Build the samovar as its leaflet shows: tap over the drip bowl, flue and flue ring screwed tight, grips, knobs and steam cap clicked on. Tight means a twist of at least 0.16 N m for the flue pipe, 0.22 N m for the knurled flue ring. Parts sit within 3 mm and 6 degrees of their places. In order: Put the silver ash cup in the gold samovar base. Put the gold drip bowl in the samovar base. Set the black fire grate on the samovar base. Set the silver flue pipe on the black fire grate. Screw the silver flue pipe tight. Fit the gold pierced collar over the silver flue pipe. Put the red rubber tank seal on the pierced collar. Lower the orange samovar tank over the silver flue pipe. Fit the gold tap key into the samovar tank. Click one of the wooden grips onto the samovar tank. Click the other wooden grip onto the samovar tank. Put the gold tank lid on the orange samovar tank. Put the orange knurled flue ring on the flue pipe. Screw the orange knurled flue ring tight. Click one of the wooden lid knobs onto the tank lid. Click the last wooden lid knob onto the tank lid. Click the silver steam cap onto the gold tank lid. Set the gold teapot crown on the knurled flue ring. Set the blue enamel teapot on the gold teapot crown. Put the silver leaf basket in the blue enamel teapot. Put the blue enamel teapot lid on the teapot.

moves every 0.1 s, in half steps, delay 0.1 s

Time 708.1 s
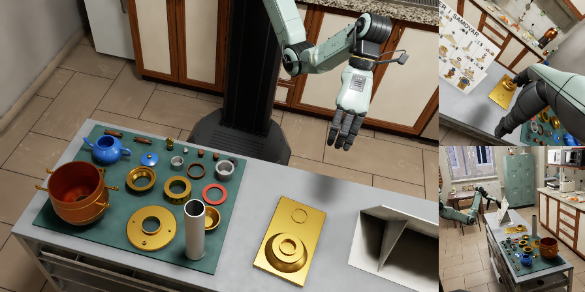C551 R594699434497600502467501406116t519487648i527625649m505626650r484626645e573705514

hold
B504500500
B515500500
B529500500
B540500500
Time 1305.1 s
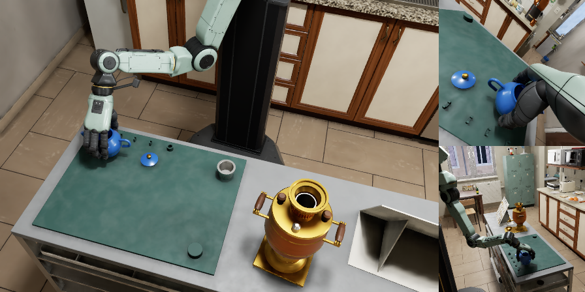C551 R418754463496600501480501402091t520505649i527615652m505615650r483613646e490719534

R510454491
R516454485
R523458474500502500500
R529462464500504500500
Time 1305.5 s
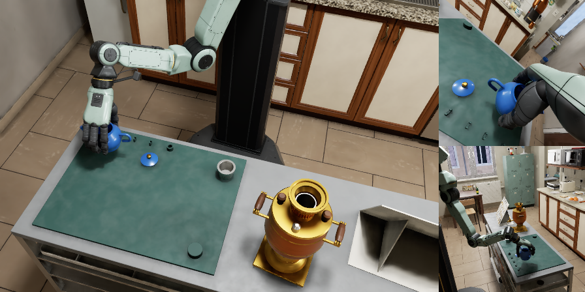C551 R420745461496600501481500402091t520505649i527615652m505615650r483613646e489718532

R536464456
R539466455500502500500
R538464457498504499500
R540464457
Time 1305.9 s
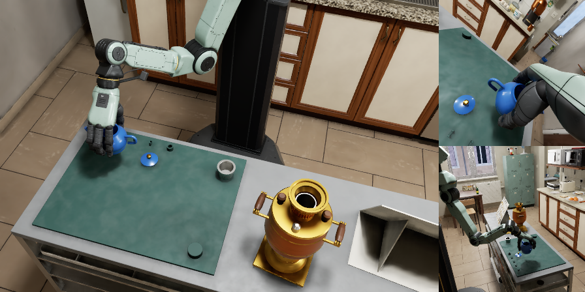C551 R428736450496600501478501403091t520505649i527615652m505615650r483613646e491717527

R540464455500502500500
R539466455500504500500
R538466457
R536468460500502500500
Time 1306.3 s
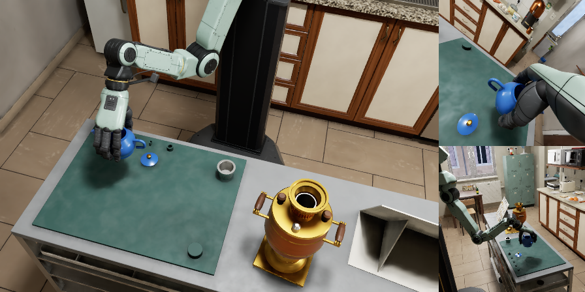C551 R437729440496600501475500403091t520505649i527615652m505615650r483613646e492715521

R537466458500504500500
R538464457
R539466455498502499500
R540466457498502499500
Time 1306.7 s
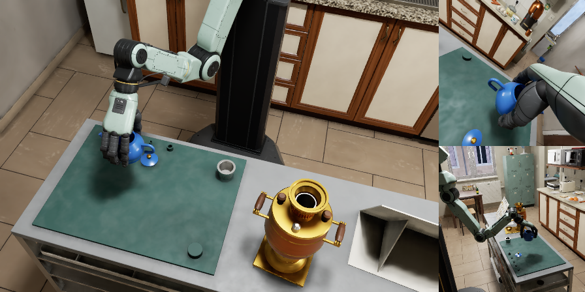C551 R444722432496600502473501404091t520505649i527615652m505615650r483613646e493713515

R539466459500504500500
R542462458t499518499i498496501m501488500
R543464461500502500500
R545466461500502500500
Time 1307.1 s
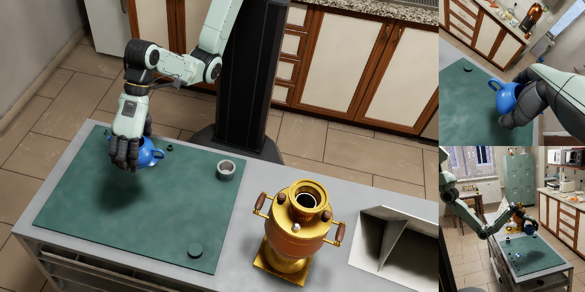C551 R453715422497600502471501404091t520506649i527615652m505615650r483613646e494710508

R548468465498502499500
R548470469498504499500
R547470471
R548468469500502500500
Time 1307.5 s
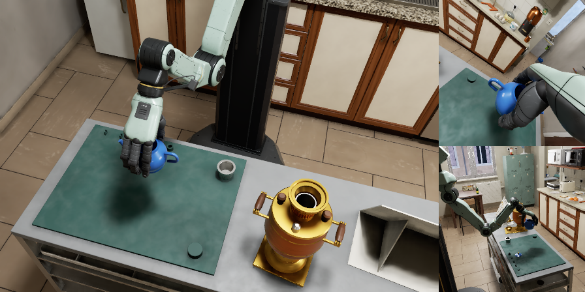C551 R464708414497600501469500405091t519505649i526616652m505615650r483613646e498707501

R551468468500502500500
R551468468500502500500
R549466467
R549468467500502500500
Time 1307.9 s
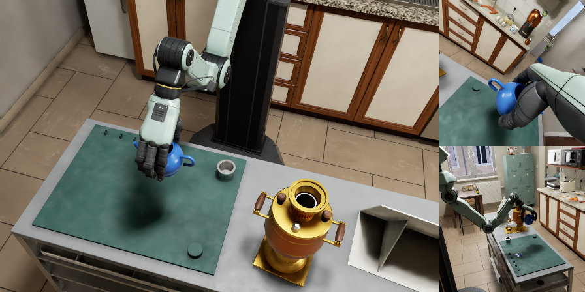C551 R476701406497600501467500406091t519505649i526616652m505615650r483613646e503702492

R551466468
R553466469500502500500
R550466470499504502500
R547470471
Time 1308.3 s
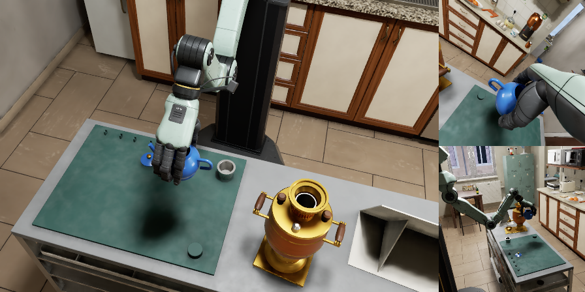C551 R487694399497600502465501406091t519505649i526616652m505615650r483613646e509697484

R549470472498502499500
R549470472498502499500
R551470472500502500500
R552468470500502500500
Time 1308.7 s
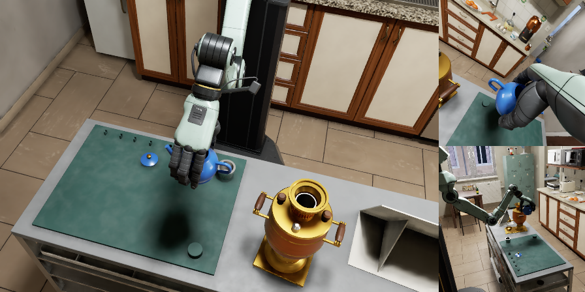C551 R498688392497600502463500407091t519506649i526616652m505615650r483613646e515692478

R553470469
R553470469500502500500
R551472472
R552476475498502499500
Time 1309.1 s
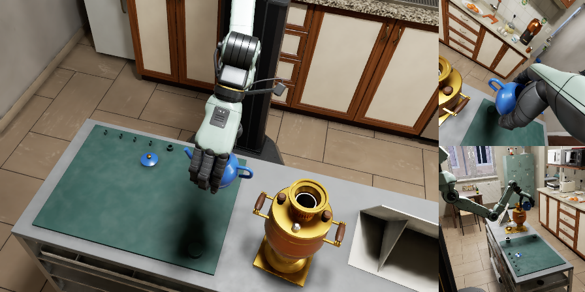C551 R508682386497600502461501408091t519506649i526616652m505615650r483613646e520686473

R557482479
R560486484499502502500
R562490489499502502500
R564494490
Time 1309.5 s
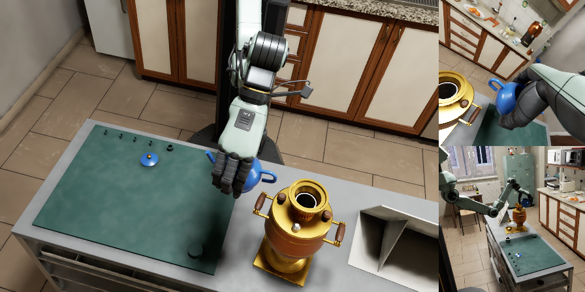C551 R523678381497600502460501408091t519506649i526616652m505615650r483613646e529681469

R566496489498502499500
R567496487
R564494490
R560492495t499518500i501495501
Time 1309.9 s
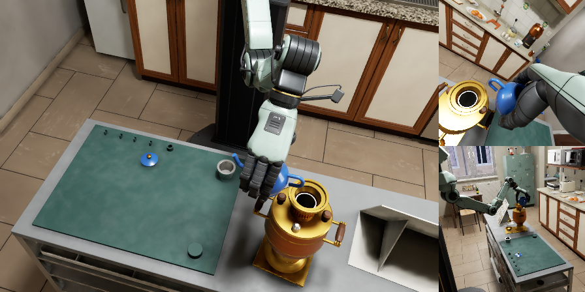C551 R535678378497600502459500409091t519506649i526616652m505615650r483613646e536679469

R557492496500502500500
R553494495
R547496494
R540500496
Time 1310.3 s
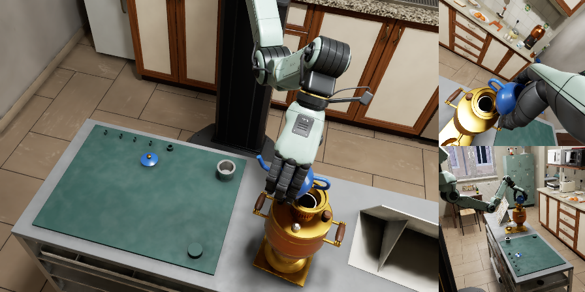C551 R548677376497600502458500409091t519505649i527615652m506615650r483613646e544676468

R534506496
R529510496
R522510498
R516510497
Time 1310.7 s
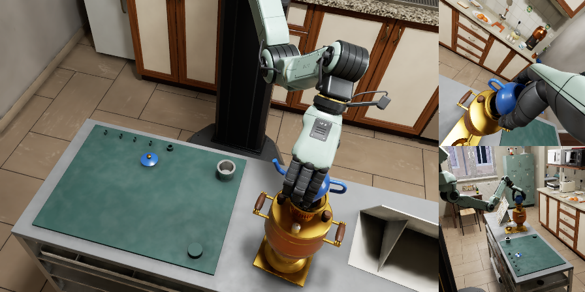C551 R556679375497600502458500409091t519505649i527615652m506615650r483613646e548675468

R510508497
R506504500
R504502501
hold
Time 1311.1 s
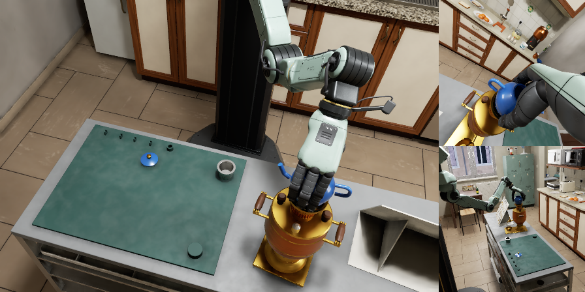C551 R559681375497600502458500409091t519505649i527615652m506615650r483613646e550675469

hold
Rt501518500i499496501
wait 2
R500500500
R500500500502502501500
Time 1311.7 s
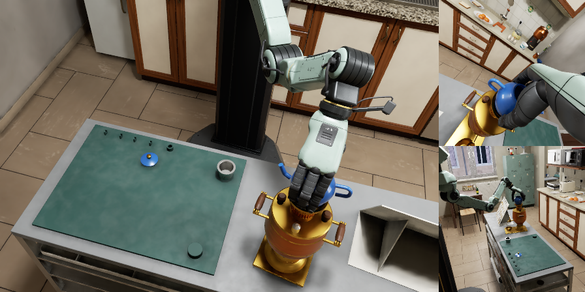C551 R559681375497600502458500409092t519505649i527616652m506615650r483613646e549675469

R500502500501502503500
R500502500501502503500
R500506500503502503500
R500504500
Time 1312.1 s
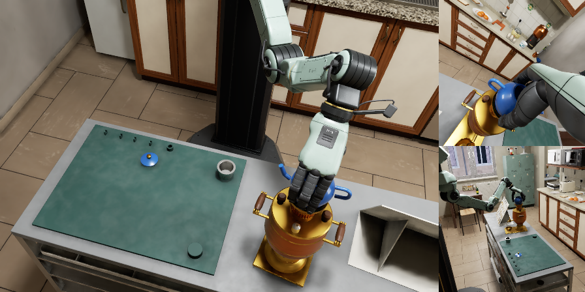C551 R559682374495600503456501410092t519505649i527616652m506615650r483613646e550675469

R500502500501502503500
R500500500
hold
hold
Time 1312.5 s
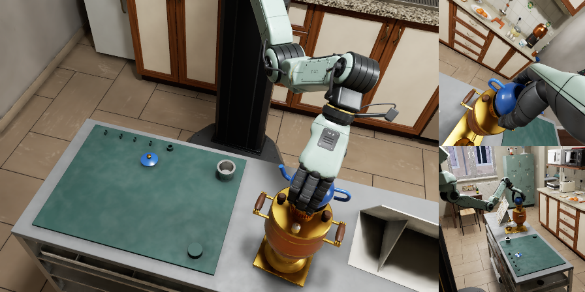C551 R559683374494600504455501411092t520505649i527616652m506615650r483613646e551674469

R499498502
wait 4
R500498500
R500500500
R498502499
R497502501
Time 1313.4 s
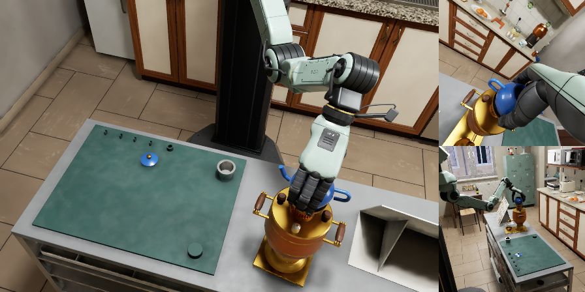C551 R559684374494600504455501411092t520505649i527616652m506615650r483613646e551674469

R499502502
R500502500
R500504500
hold
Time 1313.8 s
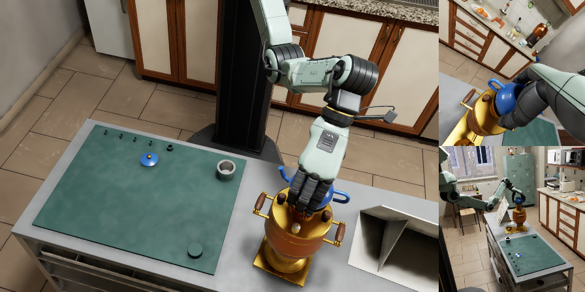C551 R559685374494600504455501411092t520505649i527616652m506615650r483613646e550675469

R499502502
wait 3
R498502499t500509500i499497500m500494500
R498500499t500499500i500499500m500499500
Ri500501500m500501500r500501500
Ri500502500
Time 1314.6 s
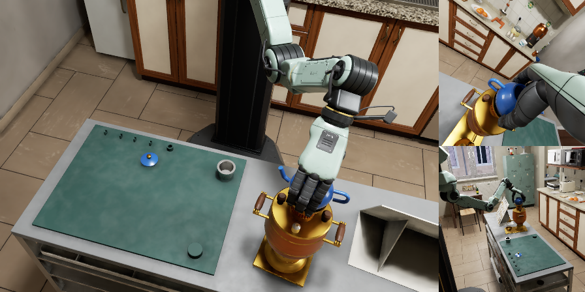C551 R559685374494600504455501411093t520504649i527616652m505616650r483613646e550675469

Rt499500500i500502500m500501500r500502500
Rt500499500m500501500r500502500
Rt500495500m500505500r500506500
Rt500489500i500504499m500508500r500509500
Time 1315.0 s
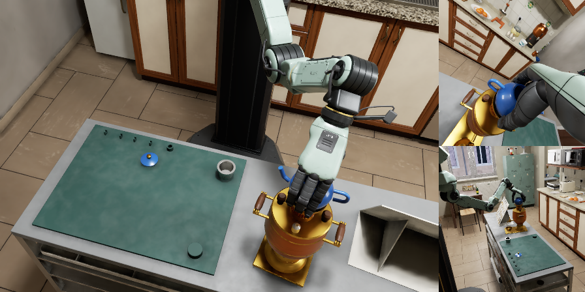C551 R559685374494600504455501411098t520501649i527617651m505618650r483616646e550675469

Rt500485498i500507498m500508500r500509500
Rt500490498i500509497r500507500
Ri500504499
Rt500499500
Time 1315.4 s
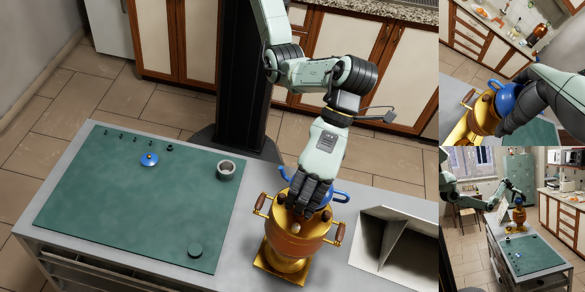C551 R559685374494600504455501411116t519487647i527624649m505626650r483626646e550675469

hold
R500498500
R500492500
R500482500
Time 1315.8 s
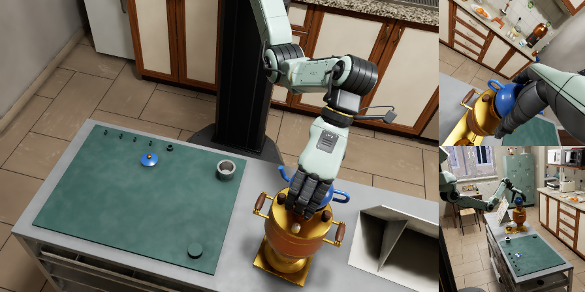C551 R559685374494600504455501411116t519487647i527625649m505626650r483627646e550675469

R500470500
R498460499
R489452500
R474452505499498497500
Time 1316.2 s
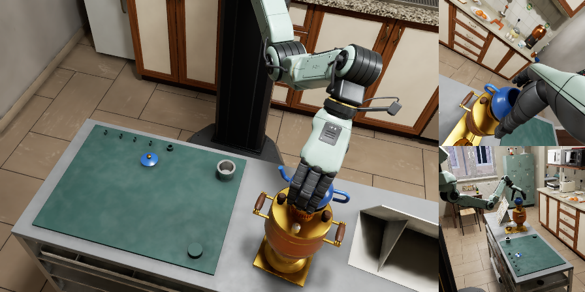C551 R559677374494600504455501411116t519487647i527625649m505626650r483627646e551671467

R456458509497496497500
R443472515498494495500
R437492521
R434506522
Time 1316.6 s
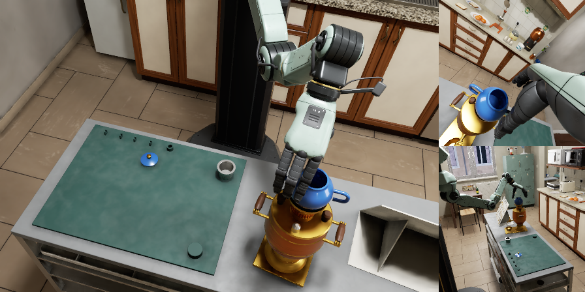C551 R547670377497600502458500409116t519487647i527625649m505626650r483627646e543672466

R437518521500500500500
R438524522
R441532525
R446538531
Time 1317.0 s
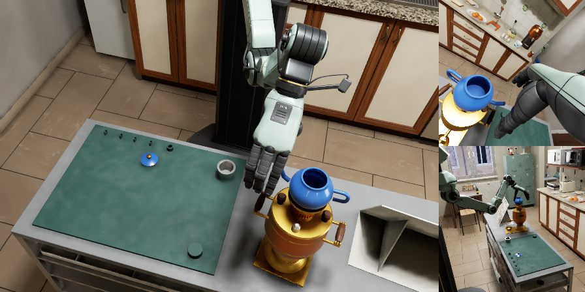C551 R533675382497600501459500409116t519487647i527625649m505626650r483627646e535680469

R456546537
R468550539500502500500
R476554540500504500500
R478556541
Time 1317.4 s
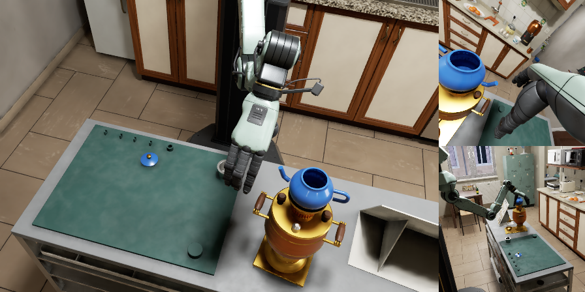C551 R526684390497600501457500409116t519487647i527625649m505626650r483627646e531689475

R476558542502502501500
R474556541502504501500
R471554543
R473554543
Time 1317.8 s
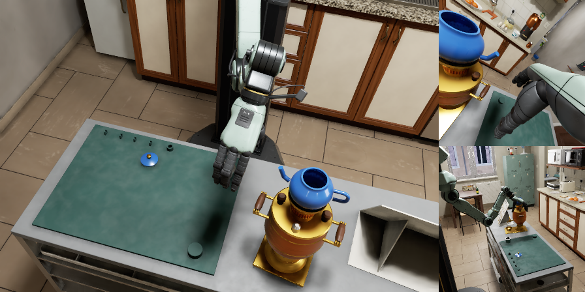C551 R519699400497600501455500410116t519487647i527625649m505626650r483627646e527703488

R475556544502502501500
R477556545502504501500
R484554547500504500500
R492552550500504500500
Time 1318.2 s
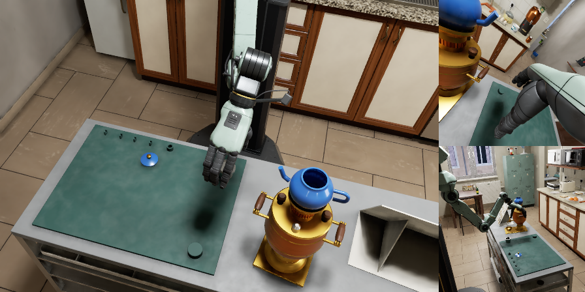C551 R515709409497600502454500411116t519487647i527625649m505626650r483627646e525710498

R497550552500506500500
R501548554502506501500
R500546556503506499500
R500544556501506498500
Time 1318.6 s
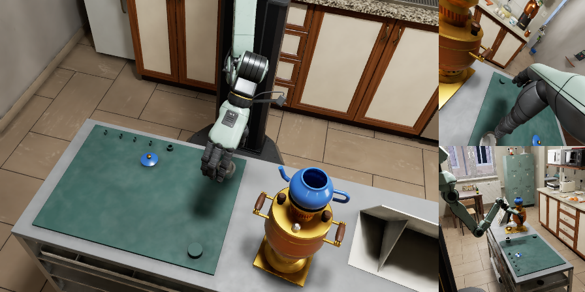C551 R514722423497600502450500414116t519487647i527625649m505626650r483627646e525719516

R500546556500506500500
R503546555502506501500
R504544553502506501500
R502540546
